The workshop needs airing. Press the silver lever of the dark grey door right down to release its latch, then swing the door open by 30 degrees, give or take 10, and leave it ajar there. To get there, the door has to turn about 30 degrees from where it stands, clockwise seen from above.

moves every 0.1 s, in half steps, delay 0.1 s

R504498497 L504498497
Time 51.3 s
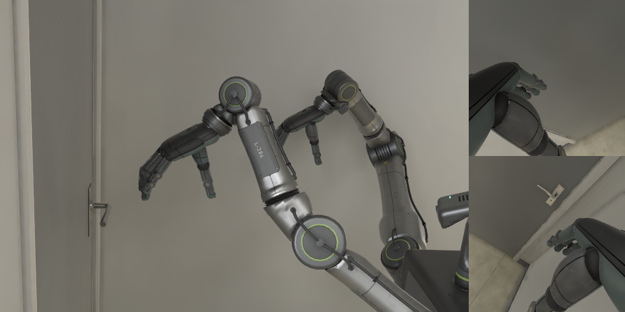C519 R552646683500600500400500492114t518487647i525624648m505625649r485625645l467623622e629647723 L476629565500600500600500508114t518513647i525376648m505376649r485375645l467377622e548637530

R494496495500498504500t500503501i500496501m500496500r500496500l500497501 L505494494
R479494489499492511500t500507501i500493501m500493500r500493500l500495503 L508486489
R458490481496486521500t500510501i500490501m500490500r500490500l500493504 L513474480497498501500
R434486470494480529500t500511500i500490500m500489500r500490500l500494503e439540518 L517462471
R416486463493476535500t500510500i500490500m500489500r500489500l501494503 L524450463496496500500
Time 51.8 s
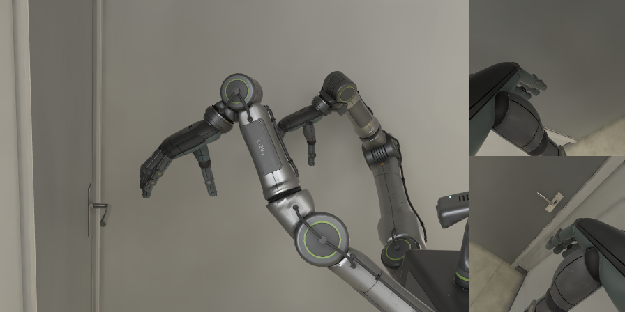C519 R545645680491600498401490486098t518498648i525613650m505614649r485615645l467615626e623651726 L478626562500600499600500508114t518513647i525376648m505376649r485375645l467377622e550634529

R402486458494474537500t500510500i500490500m500489500r500489500l500495502 L531438453496496500500
R394484456492474541500t500511500i500490500m500489500r500489500l500494502 L538430448496496500500
R384486453492476541500t500511500i500490500m500489500r500489500l500491502 L542430445496496500500
R380492453492478541500t500510500i500491500m500489500r500489500l500490501 L545432444496496500500
R376496451492480541500t500510500i500490500m500489500r500489500l500490500 L547432445496496500500
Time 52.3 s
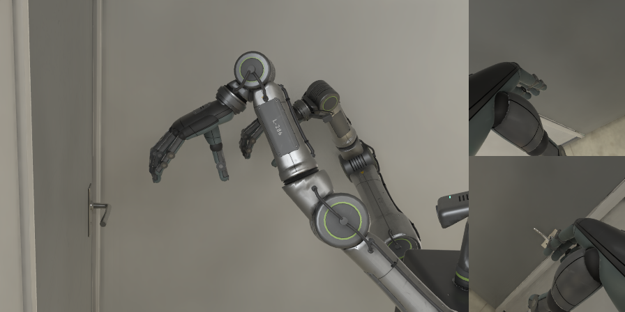C519 R521642671465593489412463470065t518514648i525597650m505597649r485597645l467602630e603663727 L484612552501600496599500511114t518513647i525376648m505376649r485375645l467377622e558621526

R376504453492482541500t500509500i500495500m500495500r500495500l500490500 L549434444
R377508454493484539500t500502500i500495500m500495500r500496500l500495500 L555436445496498498500
R379516455493488539500t500502500m500498500l500496500 L555442447
R378522457490490540500t500502499i500496499l500498500 L551452454496498498500e552450491
R380530458490492540500t501511498i500493498m500497499 L542462463e538464493
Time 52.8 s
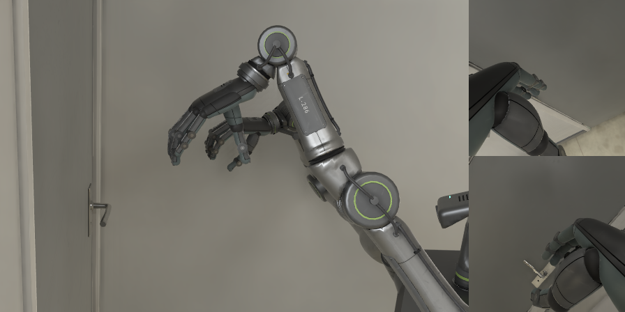C519 R494644662443579479429439463050t518521648i525589650m505589649r485590645l467592630e582679724 L494599542502600494599499513114t518513647i525376648m505376649r485375645l467377622e569609523

R379538460489492542500t500501500i500499500m500499500 L534472473e530474495
R381544460489494544500m500501500 L524482481
R383552464486496544500i500503501m500501501
R389558467486498544500m500501500
R397564473485502546500
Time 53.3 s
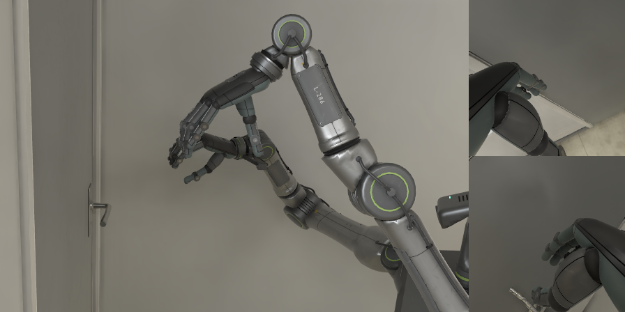C519 R468652653424557470452418467048t518523648i525588649m505589649r485590645l467592630e566703716 L498595538502600493599499513114t518513647i525376648m505376649r485375645l467377622e573605522

R407568479485504546500
R419570483484506548500
R430572486482508547500
R440574489485510546500
R450574492483512545500 L506502497
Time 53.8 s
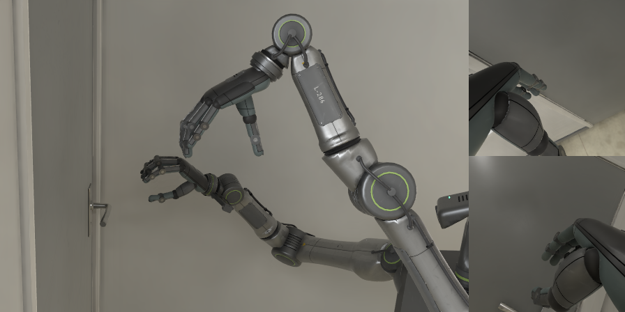C519 R450665650409525468481404479048t518523648i525588649m505589649r485590645l467592630e560731703 L498595538502600493599499513114t518513647i525376648m505376649r485375645l467377622e573605522

R459574492483512545500
R466574491484514544500
R472572492482516543500
R477572492481518542500
R480570490480520539500
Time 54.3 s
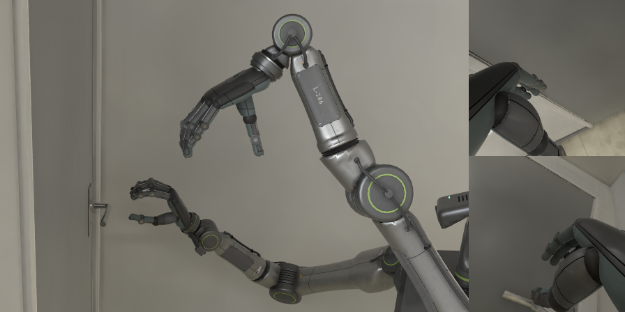C519 R441679649403491476511401491048t518523648i525588649m505589649r485590645l467592630e558754685 L498595538502600493599499513114t518513647i525376648m505376649r485375645l467377622e572606522

R482564486480520535500
R486556484480518530500
R488544485484516523500
R491534486486512518500
R494520490490510511500
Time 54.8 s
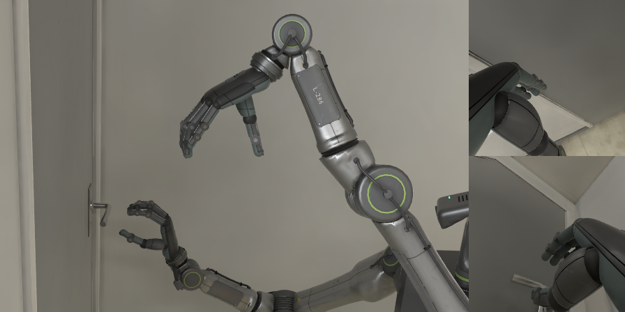C519 R438689647406469491531405502048t518523648i525588649m505589649r485590645l467592630e556764667 L498595538502600493599499513114t518513647i525376648m505376649r485375645l467377622e572606522

hold
hold
R501498498500500500500
hold
hold
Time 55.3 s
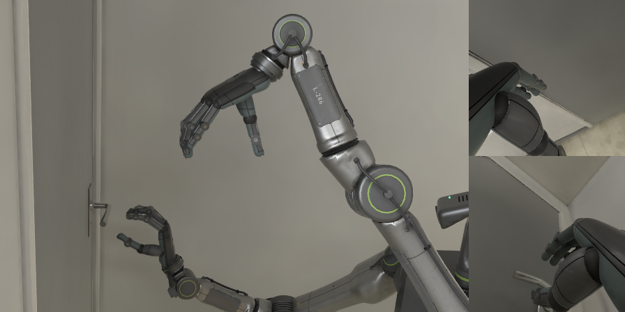C519 R437691646406466494534406503048t518523648i525588649m505589649r485590645l467592630e555765664 L498595538502600493599499513114t518513647i525376648m505376649r485375645l467377622e572606522

R503496499
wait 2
R505496498
R506494497
hold
R504494497
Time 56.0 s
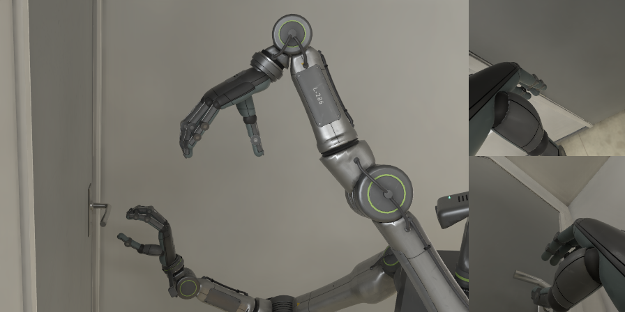C519 R438691646406466494533406503048t518523648i525588649m505589649r485590645l467592630e555765664 L498595538502600493599499513114t518513647i525376648m505376649r485375645l467377622e572606522

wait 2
R487490495
R471484491t500502500i500498500m500499500r500498500l500498500
R454478489502498501500t500503500r500497500
R444476487t501510499i500494499m500498500r500495500l500495500
R441474487t500503500i500497500m500498500r500498500l500498500
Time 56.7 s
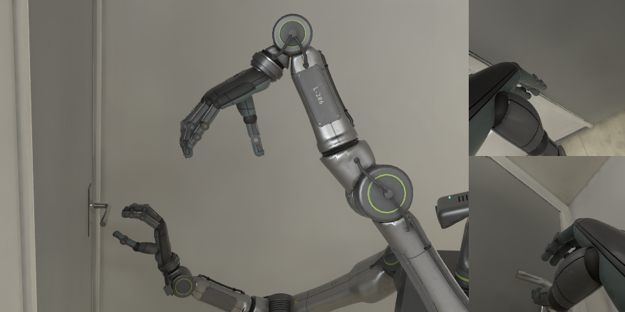C519 R432688645406466493534406503045t518525648i525586649m505588649r485587645l467590630e549760662 L498595538502600493599499513114t518513647i525376648m505376649r485375645l467377622e572606522

R446474487t500503500i500496500m500495500r500496500l500496500
R455478490t499501500r500497500l500497500
R465482493t499503500i500496500m500495500r500495500l500495500
R475486496t500504500i500495500m500495500r500495500l500495500
R483490498t500504500i500495500m500495500r500495500l500495500
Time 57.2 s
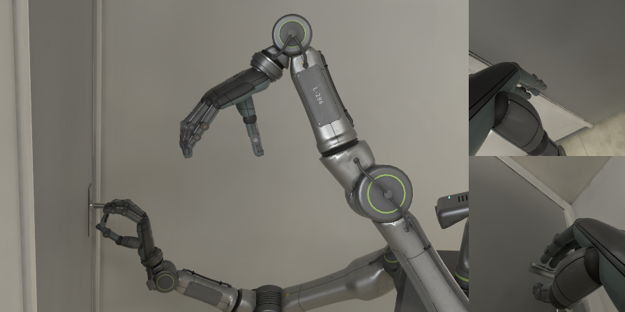C519 R422684644406466493534406503033t518530648i525581649m505582649r485581645l467584630e541752657 L498595538502600493599499513114t518513647i525376648m505376649r485375645l467377622e572606522

Rt500504500i500495500m500495500r500495500l500495500
R498494499t500504500i500495500m500495500r500495500l500495500
R501496498t500504500i500495500m500495500r500495500l500495500
Rt500504500i500494500m500495500r500495500l501495500
Rt500504500i500494500m500495500r500495500l501495500
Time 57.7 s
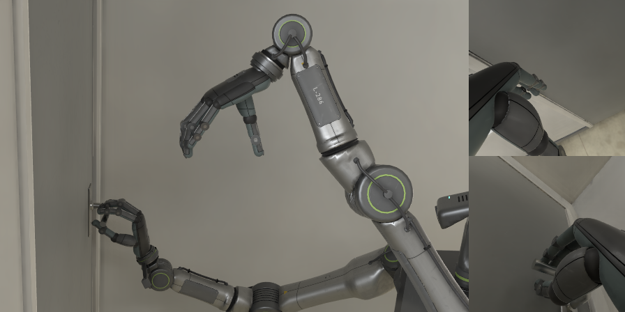C519 R420684644406466493534406503019t518536648i525573649m505574649r485574645l467576630e540751657 L498595538502600493599499513114t518513647i525376648m505376649r485375645l467377622e572606522

Rt500504500i500494500m500495500r500495500l500495500
Rt500504500i500494500m500495500r500495500l500499500
R503500499504500502500t500504500i500494500m500495500r500495500l500501500
R503504499508500502500t500504500i500494500m500495500r500495500
R503508499515500501500t500504500m500495500r500495500
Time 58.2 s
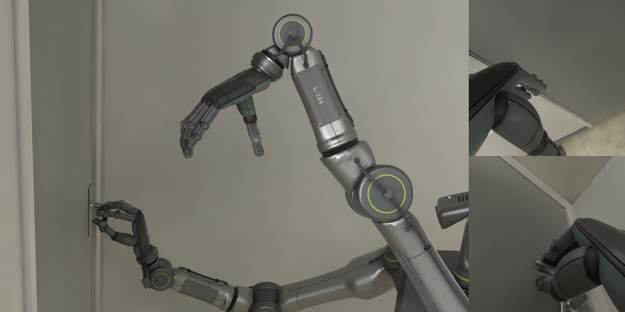C519 R420684644406466492534406502005t518542648i525564650m505566649r485566645l467574630e540750657 L498595538502600493599499513114t518513647i525376648m505376649r485375645l467377622e572606522

R503514499520500501500t500504500i500498499m500495500
R502520501529500501500t500505500
R501524503535500502500t501515495i499488496m500497498r500496500l500498500
R502526505541500503500t503529487i498479492m500494496r501494497
R503530508544498503500t505539478i497471487m501491494r501491496l501497499
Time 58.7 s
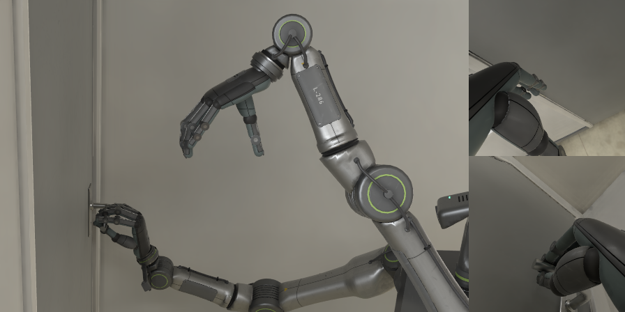C519 R420687644407466487536408484000t518548648i525564651m505560648r485562646l467573630e541748662 L498595538502600493599499513114t518513647i525376648m505376649r485375645l467377622e572606522

R502530510546498503500i497470486l501497499
R502530513546500503500i496470486m501493497r501495498
R501530516544500503500m500494497r501495498
R501530519544500503500i497470485
R501526521544500503500
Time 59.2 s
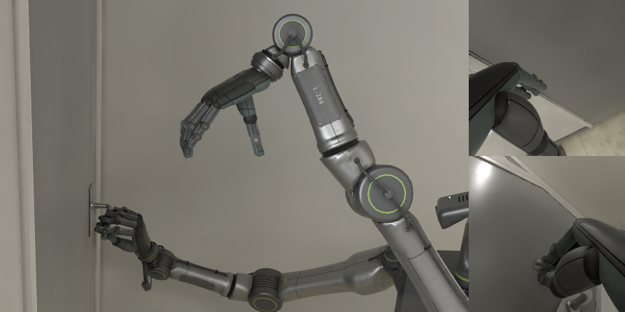C519 R420694646408470476538419456000t518549646i525562650m506556646r485559644l467572630e540742668 L498595538502600493599499513114t518513647i525376648m505376649r485375645l467377622e572606522

R501526521544500503500
R501522521540500501500
R501518519533500501500
R510516516524500501500
R522516514513502500500t505535481i496469485
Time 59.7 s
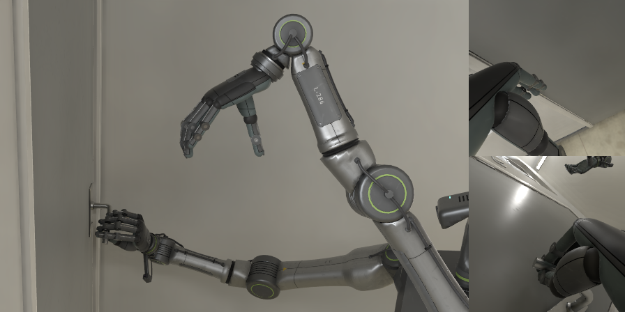C519 R419698648408476468540435435000t519551646i526563650m505556646r485557644l468570629e538735673 L499595538502600493599499513114t518513647i525376648m505376649r485375645l467377622e572606522

R544516511506506501500 L502502501
R566516512503508504500t504536480i497470486 Le518488505
R584512508497510505500
R598508499490510506500
R602502490480512508500 L504500502
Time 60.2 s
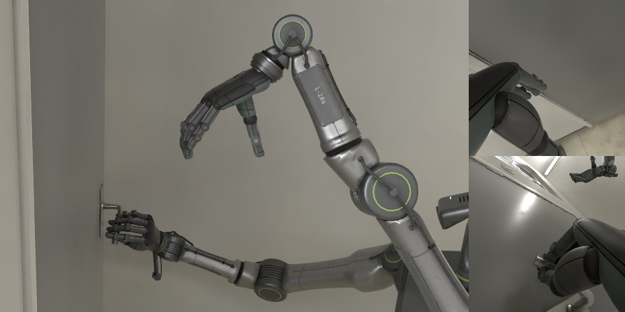C519 R430698648408475471538438432000t519553645i525566651m505556646r485557643l468570629e551748681 L498595538502600493599499513114t518513647i525376648m505376649r485375645l467377622e575604522

R604494482470512509500
R605486471462512512500 L503500499e484510496
R604478464457510514500 Le484510496
R604472461456510515500
R600472460455512517500 L506500497
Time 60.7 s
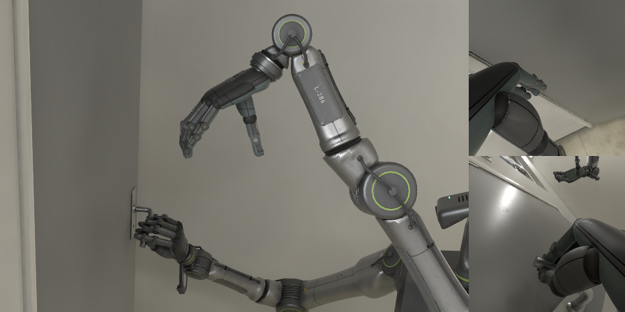C519 R450695644407465486537426444000t519553645i525565651m505556646r485559644l468572630e567766682 L498595538502600493599499513114t518513647i525376648m505376649r485375645l467377622e573605522

R597470460455512517500
R597470460454514519500
R598470459456514520500
R602470456457516523500
R607470454460518524500
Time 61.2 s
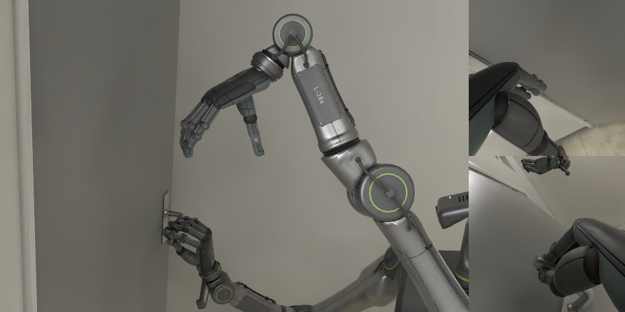C519 R470689636412453508541416464000t519553645i525564651m505556646r485559644l467572630e575781665 L498595538502600493599499513114t518513647i525376648m505376649r485375645l467377622e573606522

R605472453466518523500t505534481i497471487r501494497
R600476455471518521500
R588482460479516518500
R575488465487514516500
R558492471492510511500
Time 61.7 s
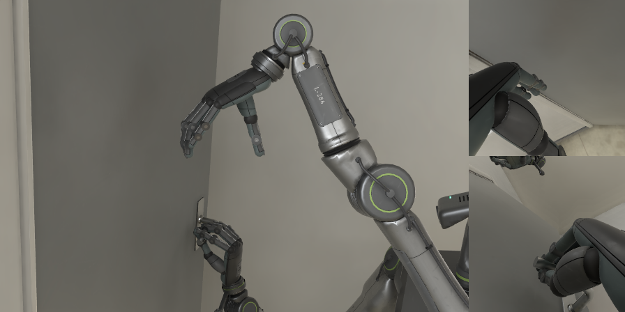C519 R490683628421445529549416476000t519553645i526564651m505555646r485559644l468573630e581791640 L498595538502600493599499513114t518513647i525376648m505376649r485375645l467377622e573606522

R544496480495508509500t504528485i497477490m500497498r501496498
R529496488t501511495i499491497m500499499r500498499l500499500
R519496494495502504500t500499500i501500500m500501500r500501500l500501500
R511496497495500504500i502501500
Rt500499500m500501500r500501500l500501500
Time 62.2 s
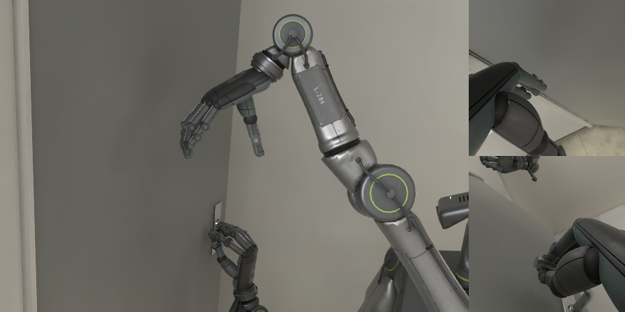C519 R498683625425443534551418475000t519552645i527565651m505556646r485560644l468573630e584793632 L498595538502600493599499513114t518513647i525376648m505376649r485375645l467377622e573605522

Ri500501500m500501500r500501500l500501500 L504500497
Rt499497500i500502500m500503500r500502500l500503500
Rt499492501i500506499m500510501r500509501l500505500
Rt498486502i499513500m500510502r500507500
Rt499484502i499512499m500517503r500510499l500510500
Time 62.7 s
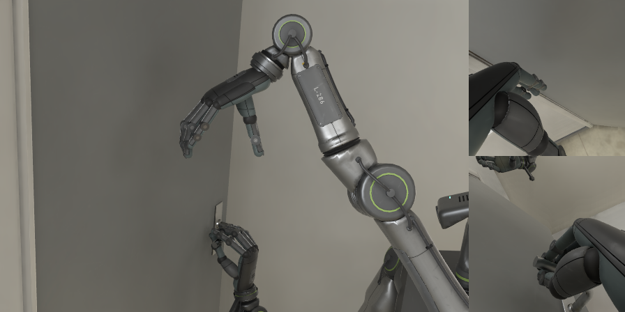C519 R498683625426443535552418477001t519547646i526569650m505562646r485566645l467578630e583793631 L498596538502600493599499513114t518513647i525376648m505376649r485375645l467377622e573605522

R503498499t499485501i499510499m500516502r500510499l500511500
Rt500491501m500512502r500512500
R502498496l500503500
R502498496t500500501l500499500
Rt500501500m500501500l500497500
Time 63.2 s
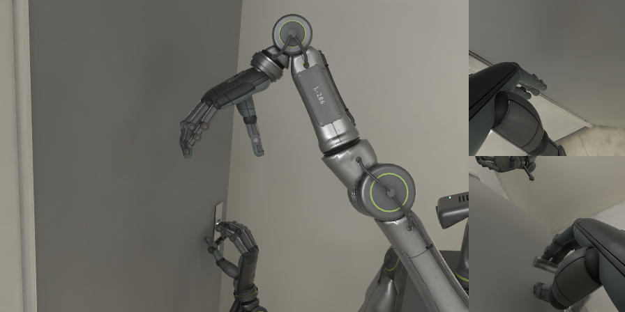C519 R498683625426443535552418477033t518530648i525581649m505580649r485580644l467589630e583793631 L498595538502600493599499513114t518513647i525376648m505376649r485375645l467377622e573605522

hold
R503498499l500497500
Rl500497500
R508502497t500498500i500501500m500502500r500502500l500499500
R518510491l500501500
R532520485t500497500i500503500m500503500r500503500l500503500
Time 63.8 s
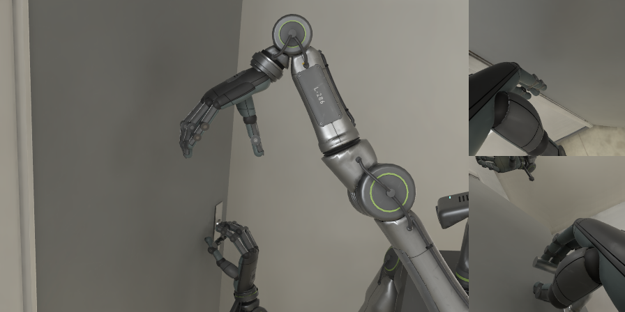C519 R499683624426443535552418477035t518530648i525582649m505582649r485583644l467585630e585794630 L498595538502600493599499513114t518513647i525376648m505376649r485375645l467377622e573605522

R549532483t500496500i500503500m500503500r500503500l500504500
R569542493t500497500i500503500
R588546517t500496500i500504500m500504500r500504500l500504500
R593546533t500498500i500502500m500502500l500502500
R585542531t500495500i500505500m500505500r500505500l500504500
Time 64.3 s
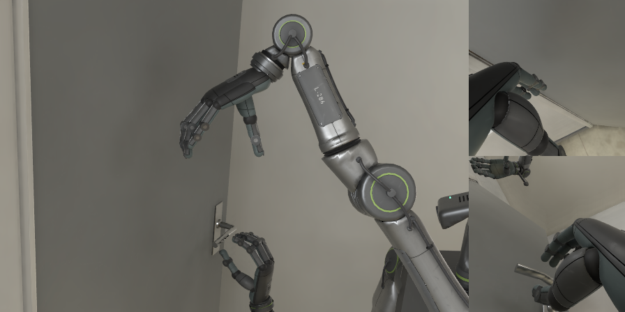C519 R513692625426443535552418477044t518525648i525587649m505587649r485588644l467590630e602800625 L498595538502600493599499513114t518513647i525376648m505376649r485375645l467377622e573605522

R564532520t500493500i500507500m500507500r500507500l500507500
Rt500493500i500507500m500507500
hold
hold
hold
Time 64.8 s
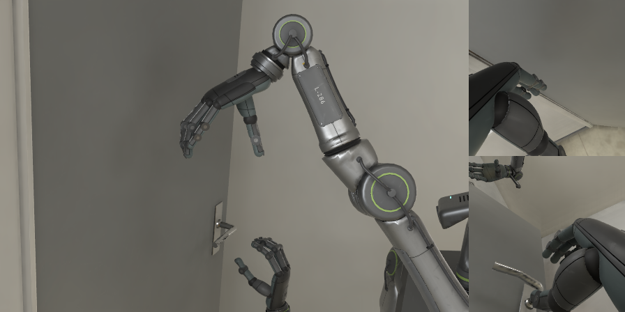C519 R521696627426443534552418477059t517517648i525594649m505594649r485594644l467597630e612802626 L498596538502600493599499513114t518513647i525376648m505376649r485375645l467377622e573605522

hold
R503498499
hold
hold
R502500501
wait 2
R503498499
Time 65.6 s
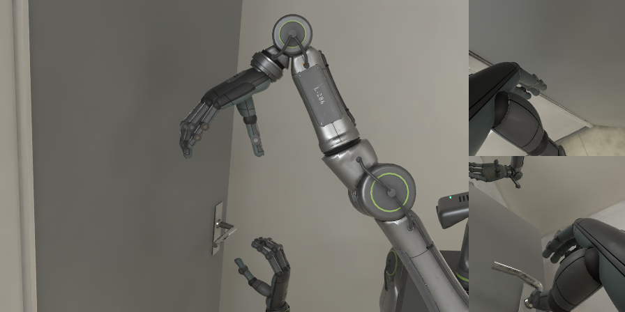C519 R521696628426443534552418477059t517517648i525594649m505595649r485594644l467597630e612802626 L498595538502600493599499513114t518513647i525376648m505376649r485375645l467377622e573605522

hold
hold
hold
hold
hold
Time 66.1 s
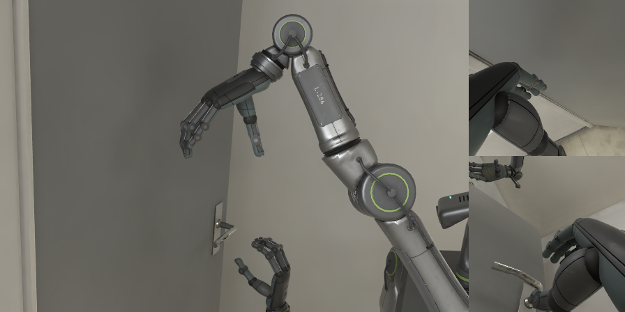C519 R521696628426443534552418477059t517517648i525594649m505595649r485594644l467597630e612802626 L498595538502600493599499513114t518513647i525376648m505376649r485375645l467377622e573605522

hold
hold
hold
hold
hold
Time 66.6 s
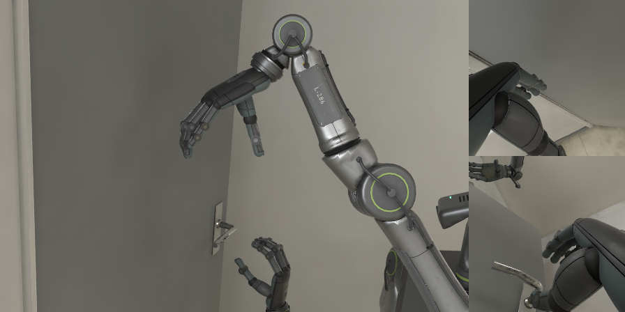C519 R521696628426443534552418477059t517517648i525594649m505595649r485594644l467597630e612802626 L498595538502600493599499513114t518513647i525376648m505376649r485375645l467377622e573605522

done
